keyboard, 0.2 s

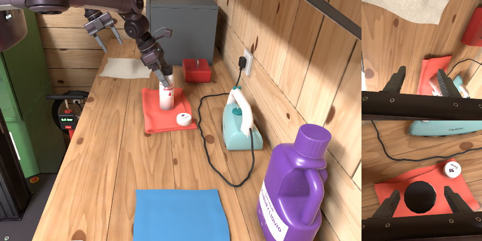R -31 449 955, 50 87 -3, -7 0 -100, 85. L -262 403 1146, 49 87 -10, 86 -46 21, 60. Camera 584, 2 55 83, 100 -4 0

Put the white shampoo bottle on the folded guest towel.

R> a14 r23
